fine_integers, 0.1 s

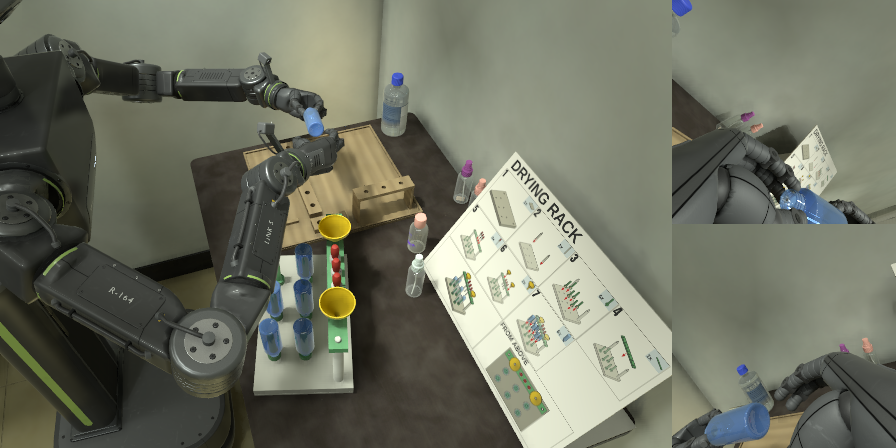R 529 18 232, 5 92 -40, 100 -6 0, 47, tips 13 10 105, 20 69 106, 5 69 105, -9 34 56, -18 33 50. L 544 130 210, -5 -97 24, -97 10 21, 12, tips 12 -26 105, 20 -51 105, 5 -50 106, -8 -35 49, -18 -34 44. Base. Camera 383 -762 875, 15 65 -75, 97 -24 -1
52929,1837,23192,-15535,-14706,-10247,4663,1279,958,10481,2033,6878,10563,494,6884,10512,-853,3373,5587,-1751,3274,4982,54448,13009,21012,10802,-9132,10967,1200,1213,-2603,10517,2030,-5089,10530,519,-5036,10562,-848,-3518,4873,-1849,-3445,4406,0,0,0

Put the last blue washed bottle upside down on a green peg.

53253,2231,23224,-15552,-14346,-10532,4691,1296,963,10483,2031,6891,10564,490,6890,10584,-855,3379,5583,-1728,3268,4986,54124,12842,21128,10586,-8876,11088,0,1313,-3503,10217,1961,-4742,10428,498,-4457,10339,-856,-3562,4915,-1830,-3447,4400,0,-14,0
